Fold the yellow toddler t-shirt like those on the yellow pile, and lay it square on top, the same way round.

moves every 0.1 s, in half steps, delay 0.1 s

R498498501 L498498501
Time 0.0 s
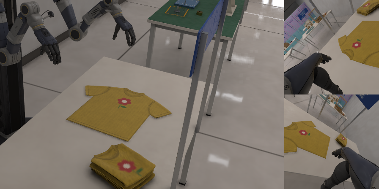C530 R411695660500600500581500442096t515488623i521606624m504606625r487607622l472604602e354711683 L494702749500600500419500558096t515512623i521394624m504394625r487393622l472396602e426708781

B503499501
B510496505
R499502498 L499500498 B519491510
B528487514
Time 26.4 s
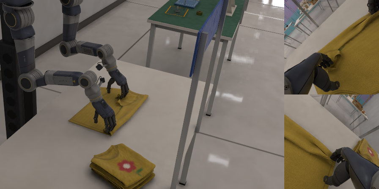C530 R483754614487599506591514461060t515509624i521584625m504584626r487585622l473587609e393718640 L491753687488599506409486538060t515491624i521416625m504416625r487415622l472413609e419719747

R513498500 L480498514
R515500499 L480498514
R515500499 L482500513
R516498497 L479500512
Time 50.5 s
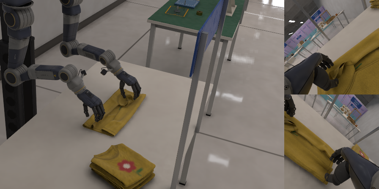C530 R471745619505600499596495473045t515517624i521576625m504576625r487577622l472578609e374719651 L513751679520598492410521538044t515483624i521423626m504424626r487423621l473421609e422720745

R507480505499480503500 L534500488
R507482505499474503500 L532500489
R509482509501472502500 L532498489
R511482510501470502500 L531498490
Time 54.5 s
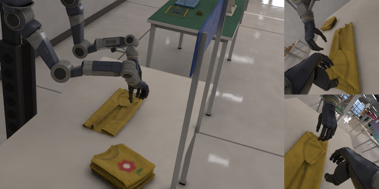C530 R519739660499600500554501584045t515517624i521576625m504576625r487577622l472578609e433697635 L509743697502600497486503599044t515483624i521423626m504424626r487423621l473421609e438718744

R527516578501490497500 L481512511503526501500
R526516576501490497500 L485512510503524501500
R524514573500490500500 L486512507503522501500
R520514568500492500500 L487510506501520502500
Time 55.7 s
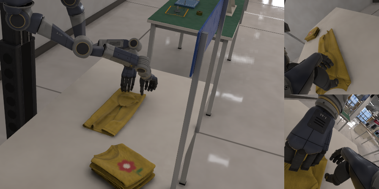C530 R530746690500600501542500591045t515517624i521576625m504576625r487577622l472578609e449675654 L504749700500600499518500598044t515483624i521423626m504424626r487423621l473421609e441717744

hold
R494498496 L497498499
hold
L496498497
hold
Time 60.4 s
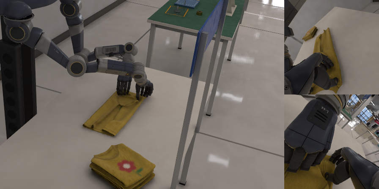C530 R526756692500600500542500591037t516520624i521573625m504571625r487571622l472575609e444699651 L499756702501600498517501598037t515479624i521426625m504427625r487428621l473425609e438732745

Rt499504500i500496500 L496506502i500505500m500504500l500504500
Rt499505499r500496500l500495500 Lt500489498i500506499r500504500l500505500
Rt500517496i499492498m500496499r500495500l500495500 Lt502478494i500512497m500506498r500504500l500505500
Rt501527492i499487497m500493498 Lt502475492i500514496m500507498r500504500l500504500
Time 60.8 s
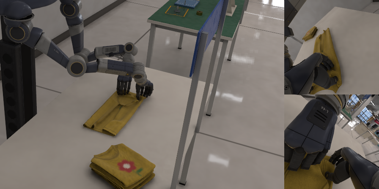C530 R526756692500600500542500591031t516523624i521569625m504569625r487568622l473569610e444699651 L499756702501600499517501598025t515471624i521431625m504431625r487432621l472430609e438732745

Rm500493498r500497500l500497500 Lt501485495i500510498r500504500l500504500
Rt501513496m500494499r500497500l500497500 Lt500499500i500504500m500502501r500504500l500504500
Rt499500501i500498500m500497501r500496500l500496500 Lt499506503i500501501
Rt499496502i500500501r500496500l500496500 Lt499507503r500503500l500503500
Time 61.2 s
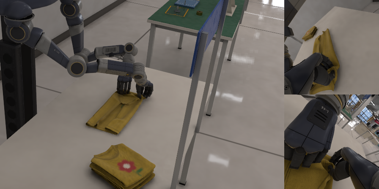C530 R526757692500600500542500591005t517542620i520559623m504563623r487563622l473565610e444700651 L499756702501600499517501598004t516457620i521439624m504437624r487438621l472435609e438732745

Rt499495502r500496500l500496500 Lt499506503i500500501l500503500
Rt499495502 Lt500505502i500499501m500500501r500503500
Rt499495502i500501501m500499501r500498500l500498500 Lt500504501l500502500
Rt499495502i501502501 Lr500502500l500502500
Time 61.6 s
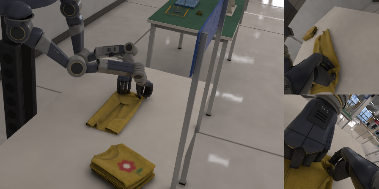C530 R526757692500600500542500591009t517537622i520560624m504562624r487559622l472560610e444700651 L499756702501600499517501598011t515465623i521439625m504438624r487440621l472439609e438732745

Rr500499500l500499500
Rm500499500r500498500l500498500 Lt500501501
Rt499497501 Lt500501501
hold
Rt500506499i499495499m500497500 Lt501492498i500503499m500502500r500501500
Rt501516495i499490497m500494499 Lt502481493i500509497m500505498
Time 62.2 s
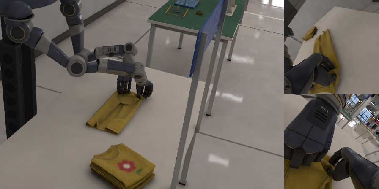C530 R526756693500600500542500591012t516534623i521561625m504561625r487556622l472558610e444699651 L499756702501600499517501598013t515467624i521439625m504438624r487442621l472440609e438732745

Rt502526489i499485494m500492497 Lt503472488i500514495m501508498l500501500
Rt502523489i500487495m500492497r500498500l500498500 Li500513496r500501500
Rt502522490m500492497
Ri499487495 Li499513495m500505498r500502500l500502500
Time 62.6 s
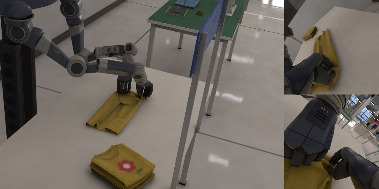C530 R526757692500600500542500591001t517541622i522557624m504557624r487555622l472556610e444700651 L499756702501600499517501598000t516456621i521442624m505442624r487443621l472441609e438732745

Rr500498500l500499500 Lt502480491i499514495m500506498
Rt502522489i498485494m501492497l500498500 Lr500502500l501502500
Lt503480490m500506498
Lt503479490i499515495m500507498r500502500l500502500
Rm500492497r500499500
Li498516494
Ri500484494 Lt502478489i498516494m500507497r500501500l500501500
Lr500501500
Rm501492497
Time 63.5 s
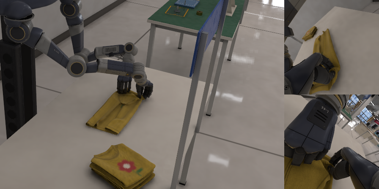C530 R526756692500600500542500591000t517541622i521557625m504557624r487552622l472554610e444700651 L499756702501600499517501598000t515457622i520442625m503444624r487447621l472445609e438732745

R496504497t502523489r500499500l500499500 Lt503477489i500517494l500501500
R496496495 L496496497
R495484494 L495484494m501507497r500501500
R493470490i499483493m500491496 L495470489m501508497
R490458485 L493458486t503477488l501501500
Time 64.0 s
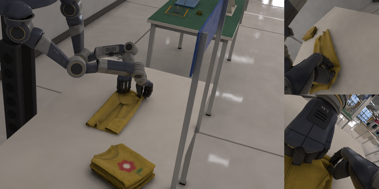C530 R526754692500600500542500591000t517542622i521558625m505556625r487551622l472553610e443701650 L498754701500600499517501598000t516456622i522443626m504444624r487448621l472446609e439732744

R490452478 L489452481r500501500
R488448475 L486450476i498517493
R489446468r500499500 L485448469
R487448460l500499500 L484448463
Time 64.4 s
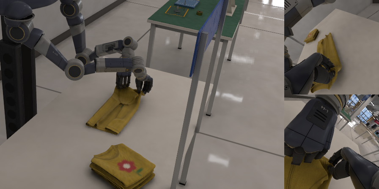C530 R524744687500600500543500591000t517542622i522557625m504556625r487551622l472553609e442703646 L496744696501600499517500598000t516456622i522443626m504444625r487449621l473447609e443730743

R485452454 L482450458
R484458452 L480456454
R483464451 L481464451
R483468451 L481470451
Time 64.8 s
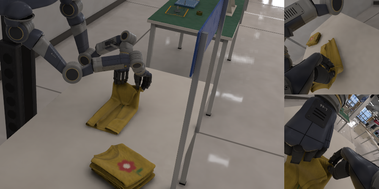C530 R521734677500600500543500590000t517542622i522557625m504556625r487550622l472552609e440704640 L493733687500600500518500598000t516456622i522443626m504444625r487449621l473447609e448729740

R482474453 L482474453
R482480458 L482480458
R483486464 L484486463
R485492469 L487490468
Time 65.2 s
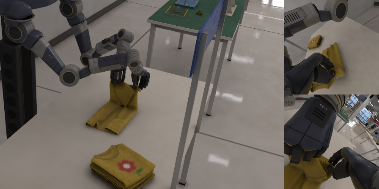C530 R517729667500600500543500591000t517542622i522557625m504556625r487550622l472552609e438705636 L489728677500600500518500598000t516456622i522443626m504444625r487449621l473447609e451727736

R490496480 L490494480
hold
hold
hold
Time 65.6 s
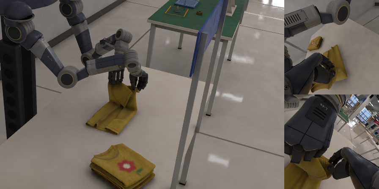C530 R516728663500600500542500591000t517542622i522557625m504556625r487550622l472552609e438706634 L488727674500600500517500598000t516456622i522443626m504444625r487449621l473447609e452727735

hold
R498498501
R499498503
hold
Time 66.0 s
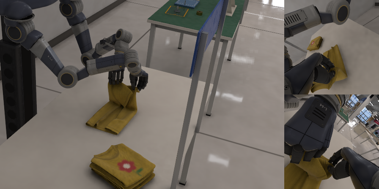C530 R516728664500600500542500591000t517542622i522557625m504556625r487550622l472552609e438705635 L488727674500600500517500598000t516456622i522443626m504444625r487449621l473447609e452727735

hold
hold
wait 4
R494500487 L493498486
R489500472 L489498472
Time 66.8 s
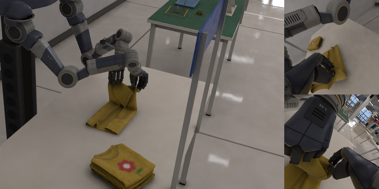C530 R516728663500600500542500591000t517542622i522557625m504556625r487550622l472552609e438706634 L487727673500600499518501598000t516456622i522443626m504444625r487449621l473447609e452727735

R484498461 L485500460
R482500453 L483502455
R479504448 L480504450
R479506443 L478506446
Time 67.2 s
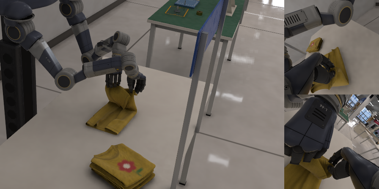C530 R512729653500600500542500591000t517542622i522557625m504556625r487550622l472552609e435708630 L484728663500600500518500598000t516456622i522443626m504444625r487449621l473447609e453726732

R479510442 L478510444
R479518442 L477516442
R477528442 L479526442
R478534446 L480536445
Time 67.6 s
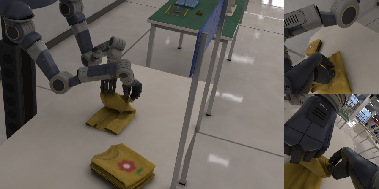C530 R507733640500600500542500591000t517542622i522557625m504556625r487550622l472552609e430710625 L479732650500600500518500598000t516456622i522443626m504444625r487449621l473447609e453725727

R480536450 L483540451
R483536455 L483538455
R485534460 L484534461
R488532466 L486532467
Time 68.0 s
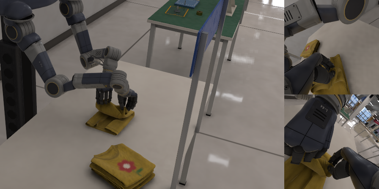C530 R503741629500600500542500591000t517542622i522557625m504556625r487550622l472552609e426713623 L475741639500600500518500598000t516456622i522443626m504444625r487449621l473447609e451725725

R491526473 L490528474
R493520481 L490520480
R495512489 L493510490
hold
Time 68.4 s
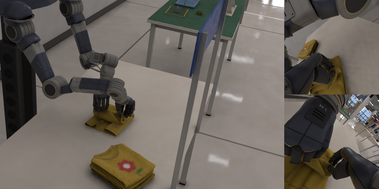C530 R502746625500600500542500591000t517542622i522557625m504556625r487550622l472552609e425713621 L474745635500600500517500598000t516456622i522443626m504444625r487449621l473447609e451724723

hold
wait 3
L499500503
L500500504
hold
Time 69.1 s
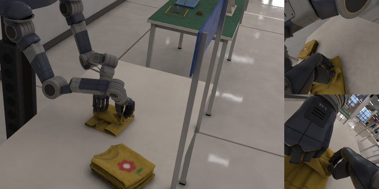C530 R502746625500600500542500591000t517542622i522557625m504556625r487550622l472552609e425714621 L474746635500600500517500598000t516456622i522443626m504444625r487449621l473447609e450725724

hold
L498498501
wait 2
R500488509 L500488509
R504476518 L503478516
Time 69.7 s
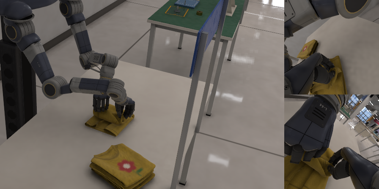C530 R502745625500600500542500591000t517542622i522557625m504556625r487550622l472552609e425713621 L474745635500600500518500598000t516456622i522443626m504444625r487449621l473447609e451725724

R505470524 L507470523
R506468526 L507468528
R508466531 L508468531
R511464537e516492501 L510468535
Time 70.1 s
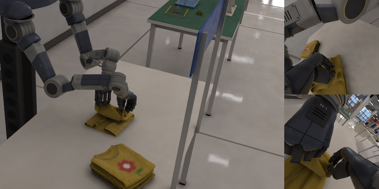C530 R504738631500600500542500591000t517542622i522557625m504556625r487550622l472552609e427712623 L476738641500600499517501598000t516456622i522443626m504444625r487449621l473447609e452725725

R514466542 L514466542
R514466547 L514466549
R517466554 L517466554
R520468559 L519468558
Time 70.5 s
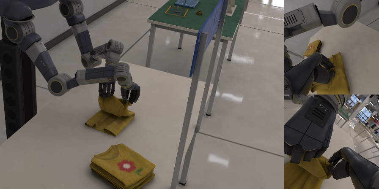C530 R508731641500600500542500591000t517542622i522557625m504556625r487550622l472552609e431710625 L480731651501600499517501598000t516456622i522443626m504444625r487449621l473447609e453725728

R521472563 L521472563
R523478567 L523480567
R523490567 L522492569
R521504567 L522502569
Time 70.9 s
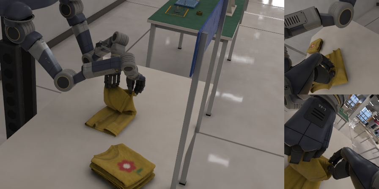C530 R514727655499600500542501591000t517542622i522557625m504556625r487550622l472552609e437706630 L485727665501600499517501598000t516456622i522443626m504444625r487449621l473447609e454726732

R520514570 L522512569
R522522569 L522522569
R521526567 L520528566
R519528562 L521530561
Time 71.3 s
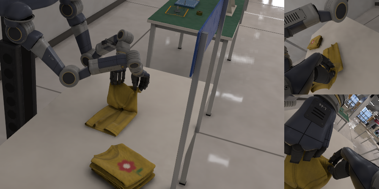C530 R519732670499600500542501591000t517542622i522557625m504556625r487550622l472552609e440704637 L491731680500600499517501598000t516456622i522443626m504444625r487449621l473447609e450729738

R515534555501500497500 L518534556
R513538549 L517536549
R510540544 L516540543
R510542540 L515544540
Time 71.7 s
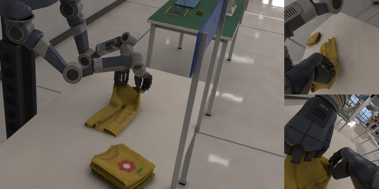C530 R523740682500600500542500591000t517542622i522557625m504556625r487550622l472552609e441703643 L495739692500600499518501598000t516456622i522443626m504444625r487449621l473447609e446730742

R508542536 L512544534
R508538534 L510538531
R508532530 L507534528
R505530524 L507530523
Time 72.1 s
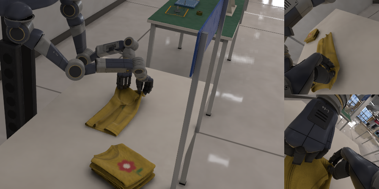C530 R526749689500600500542500591000t517542622i522557625m504556625r487550622l472552609e443701648 L498749699500600499518501598000t516456622i522443626m504444625r487449621l473447609e442732744

R505526520 L505526520
R503520516 L503520516
R501510506 L500512509
R496502502
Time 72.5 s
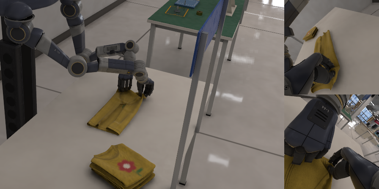C530 R527754693500600500542500591000t517542622i522557625m504556625r487550622l472552609e444699651 L500753703500600499518501598000t516456622i522443626m504444625r487449621l473447609e440732745

hold
hold
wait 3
R496498497 L498498496
hold
